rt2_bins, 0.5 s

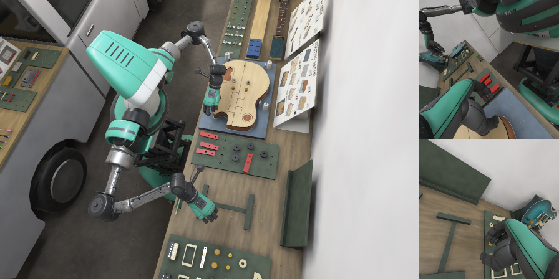R 454 -416 207, 0 0 -100, 91 -42 0, 28, tips 15 25 124, 21 68 125, 4 69 125, -12 69 122, -27 71 109. L 332 112 112, 0 1 -100, 15 99 0, 40, tips 15 -19 124, 24 -74 126, 6 -74 125, -10 -40 66, -22 -39 60. Base. Camera 589 -599 1303, -17 40 -90, 97 22 -8

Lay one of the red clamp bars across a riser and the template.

0 128 128 128 128 128 128 180 128 128 128 128 128 128 128 128 128 128 128 128 128 128 128 143 55 117 128 129 147 149 128 128 128 128 128 128 128 128 128 128 128 128 128 128 128 128 128 128
